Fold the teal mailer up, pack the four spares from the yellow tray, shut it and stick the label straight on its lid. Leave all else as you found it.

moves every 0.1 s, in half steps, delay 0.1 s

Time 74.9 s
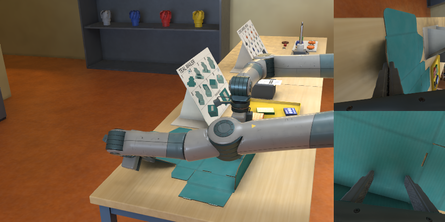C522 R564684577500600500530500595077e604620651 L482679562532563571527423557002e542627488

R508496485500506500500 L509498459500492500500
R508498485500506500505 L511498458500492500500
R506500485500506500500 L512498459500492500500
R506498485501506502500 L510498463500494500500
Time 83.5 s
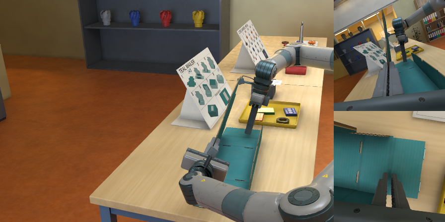C522 R578680614477597489531518593010e651617686 L537645528530499595592527471002e569623400

R488514561490496494500
R495522537495498496503
R501526518
R504524507500500500495
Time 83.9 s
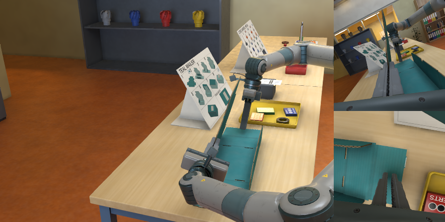C522 R576682624480597483529522593013e657618687 L537645528530499595592527471002e568623400

R504516503
hold
hold
hold
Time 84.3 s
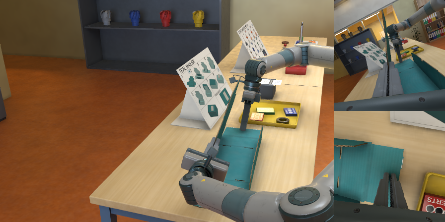C522 R576684625480597483529522593006e657619687 L537645528530499595592527471002e568623400

hold
L511506499501500506500
L521510498503500514500
L535516493506500524500
L543524488508500532500
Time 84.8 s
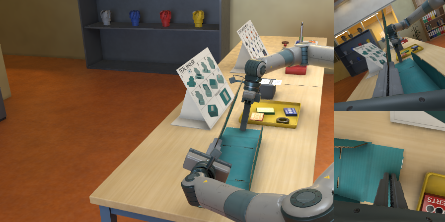C522 R576684625480597484529522593006e657619687 L539646527530499595590534472002e570624399

L551530484510500535500
L552536483511500537500
L549538485511500537500
L544538485510500535500
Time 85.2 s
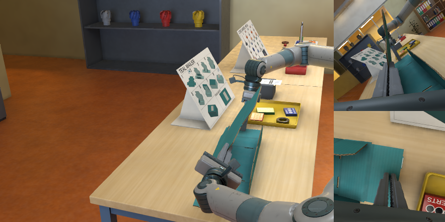C522 R576684625480597483529522593006e657619687 L548651524530498595579556476002e575626394

L537538489508500532500
L531534490506500528500
L521526493503500519500
L512516496499502512500
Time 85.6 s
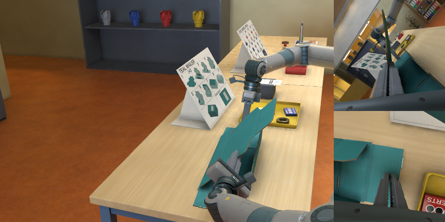C522 R576684625480597483529522593006e657619687 L554656522530498595568571480002e578628392

L506510499497502504500
hold
hold
hold
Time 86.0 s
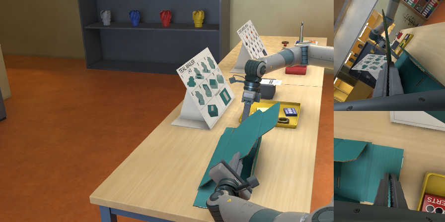C522 R576684625480597483529522593006e657619687 L554657522530498595565573481002e579629392

L496496502494500489500
L487488505492500481500
L475476509488500470500
L463468511485500463500
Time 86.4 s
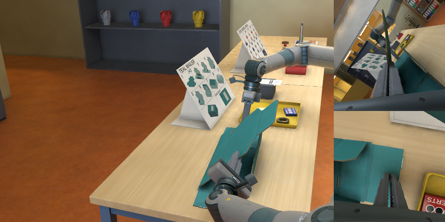C522 R576684625480597483529522593006e657619687 L552655523530498595571567479002e578628393

L455464513484500458500
L451464515484500458500
L448466517485500456500
L444468519485500456500
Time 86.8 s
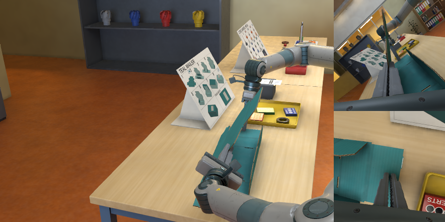C522 R576684625480597483529522593006e657619687 L544649525531499595585546473002e573625396

L440472519485498456500
L439478522485498456500
L436484521485498456500
L436490521485500456500
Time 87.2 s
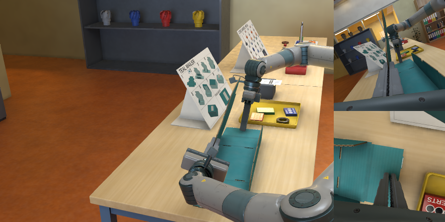C522 R576684625480597483529522593006e657619687 L534644529530499595594519471002e567624402

L440496519484500458500e461488542
Re497502499 L448500517487498464500
L461502512490498473500
L475504509493498483540
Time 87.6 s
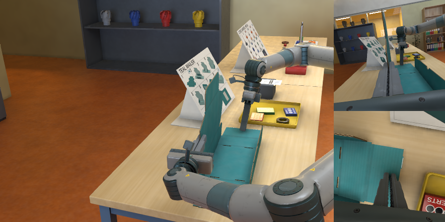C522 R576684625480597483529522593006e657619687 L525643531530498595595496470002e562622408

L487504505496500493540
L495500503499500498540
L498496501500498500528
hold
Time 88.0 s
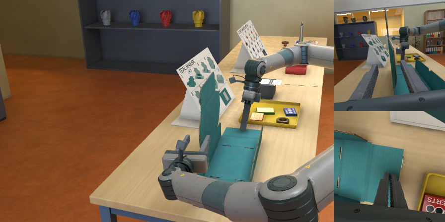C522 R576684625480597483529522593006e657618687 L523644532530499595595492470070e560622410

L503498501
hold
hold
hold
R499500494 L496498480498500501491
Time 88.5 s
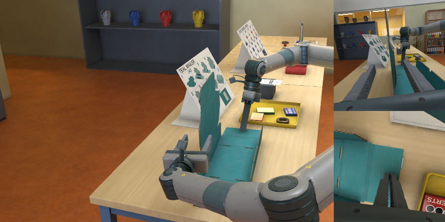C522 R576684625480597483529522593006e657618687 L523644532529499596595492471070e561622409

R498490488 L488498457498500501474
R495482478500500500500 L477496428
R492478468502500499509 L471498413502500499496
R493476461504500498500 L470498423504490495500
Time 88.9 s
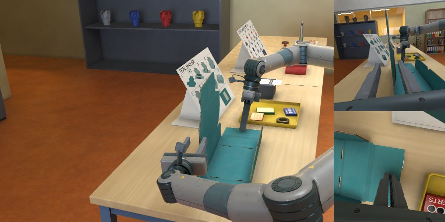C522 R575682623481597483529522593006e654618687 L520644524529500596595492471040e563621405

R491480455504500495510 L472498449507480492495
R488486452506500494500 L473496476508470489500
R487492450506500494509 L472496490509464486490
R486498449508500493500 L471496497509462484500
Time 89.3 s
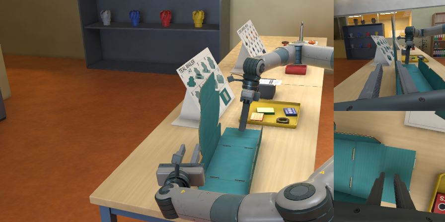C522 R573679615483598486530518594032e644617683 L515643516517495598598488482025e569622399

R485500447508500493509 L472500499507460483490
R484500445508500493500 L474500498503460480500
R484500445506500494508 L473502496500460479492
R484500445506498494500 L472502495499462478500
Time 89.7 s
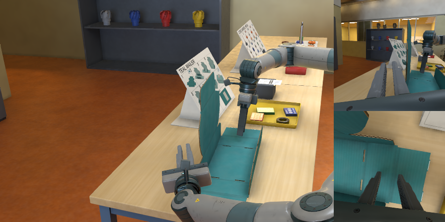C522 R570679606487599491531513594049e632616676 L510644515493491599597478505004e575623393

R484500445505498493509 L471504493498462479495
R487502446507498492500e433492452 L469504494493464479500
R488502445505500493506 L472506495489466476500
R488502445506500494500 L475510495487468475500
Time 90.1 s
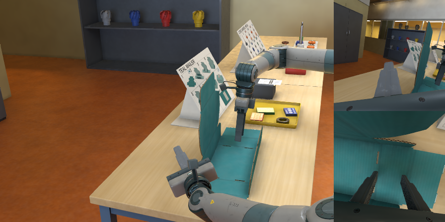C522 R567680596492600494530508595064e620615668 L504644514470495595590466527000e580622390

R487502446506500494506 L478516498485470472500
R485502447506500494500 L482522501480472472500
R486500449503500494506 L485524501479476470500
R488502452502500495500 L490526503478482471500
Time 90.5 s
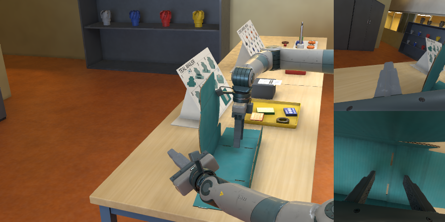C522 R564680587496600498530503595076e611615659 L500648513454511588577455546000e581621388

R491502457503500496504 L492526502478486471500e474452512
R493506463503500496500e467502463 L495526503475488470500
R494508467 L495528503474490469500e468448522
R494508472501500497500 L496524502473494467500
